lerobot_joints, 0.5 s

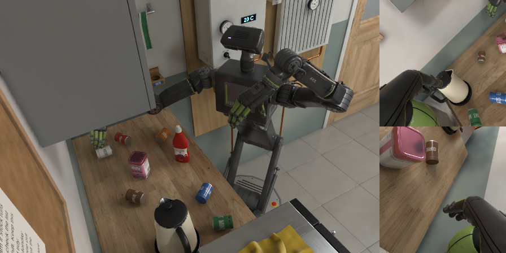R joints 66 38 5 58 39 -101 -84, 587 -523 1104, 27 -37 -89, 56 82 -17, 96, tips 15 -12 123, 21 106 124, 4 106 125, -13 107 122, -28 104 102. L joints 130 45 -82 77 114 -89 2, 470 199 1387, 4 -5 -100, -75 66 -7, 96, tips 15 12 123, 21 -106 124, 4 -106 125, -13 -107 122, -28 -104 102. Torso joints 465. Base. Camera 1209 514 2002, -62 -47 -62, -54 84 -9
{"right_j1.pos": 65.9, "right_j2.pos": 37.9, "right_j3.pos": 5.0, "right_j4.pos": 57.8, "right_j5.pos": 39.2, "right_j6.pos": -101.1, "right_j7.pos": -84.2, "right_grip.pos": 100, "right_thumb_x.pos": 15.0, "right_thumb_y.pos": -12.0, "right_thumb_z.pos": 123.1, "right_index_x.pos": 21.1, "right_index_y.pos": 105.7, "right_index_z.pos": 124.2, "right_middle_x.pos": 4.0, "right_middle_y.pos": 106.2, "right_middle_z.pos": 125.3, "right_ring_x.pos": -12.5, "right_ring_y.pos": 106.7, "right_ring_z.pos": 121.6, "right_little_x.pos": -28.1, "right_little_y.pos": 104.4, "right_little_z.pos": 102.2, "left_j1.pos": 130.4, "left_j2.pos": 45.3, "left_j3.pos": -82.2, "left_j4.pos": 77.4, "left_j5.pos": 114.1, "left_j6.pos": -89.3, "left_j7.pos": 1.7, "left_grip.pos": 100, "left_thumb_x.pos": 15.1, "left_thumb_y.pos": 12.0, "left_thumb_z.pos": 123.1, "left_index_x.pos": 21.1, "left_index_y.pos": -105.7, "left_index_z.pos": 124.2, "left_middle_x.pos": 4.0, "left_middle_y.pos": -106.2, "left_middle_z.pos": 125.3, "left_ring_x.pos": -12.5, "left_ring_y.pos": -106.9, "left_ring_z.pos": 121.5, "left_little_x.pos": -28.1, "left_little_y.pos": -104.4, "left_little_z.pos": 102.2, "t1.pos": 465.1, "forward.pos": 0.0, "left.pos": 0.0, "turn_left.pos": 0.0}

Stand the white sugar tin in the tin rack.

{"right_j1.pos": 65.6, "right_j2.pos": 37.9, "right_j3.pos": 5.1, "right_j4.pos": 58.5, "right_j5.pos": 39.2, "right_j6.pos": -101.3, "right_j7.pos": -83.9, "right_grip.pos": 100, "right_thumb_x.pos": 14.9, "right_thumb_y.pos": -11.9, "right_thumb_z.pos": 123.1, "right_index_x.pos": 21.1, "right_index_y.pos": 105.6, "right_index_z.pos": 124.3, "right_middle_x.pos": 3.9, "right_middle_y.pos": 106.2, "right_middle_z.pos": 125.3, "right_ring_x.pos": -12.6, "right_ring_y.pos": 106.7, "right_ring_z.pos": 121.6, "right_little_x.pos": -28.2, "right_little_y.pos": 104.3, "right_little_z.pos": 102.2, "left_j1.pos": 130.4, "left_j2.pos": 45.6, "left_j3.pos": -82.1, "left_j4.pos": 77.5, "left_j5.pos": 114.2, "left_j6.pos": -89.4, "left_j7.pos": 1.6, "left_grip.pos": 100, "left_thumb_x.pos": 15.0, "left_thumb_y.pos": 12.0, "left_thumb_z.pos": 123.1, "left_index_x.pos": 21.1, "left_index_y.pos": -105.6, "left_index_z.pos": 124.2, "left_middle_x.pos": 4.0, "left_middle_y.pos": -106.2, "left_middle_z.pos": 125.3, "left_ring_x.pos": -12.6, "left_ring_y.pos": -106.9, "left_ring_z.pos": 121.5, "left_little_x.pos": -28.2, "left_little_y.pos": -104.4, "left_little_z.pos": 102.2, "t1.pos": 465.1, "forward.pos": 2.2, "left.pos": -35.2, "turn_left.pos": 4.0}
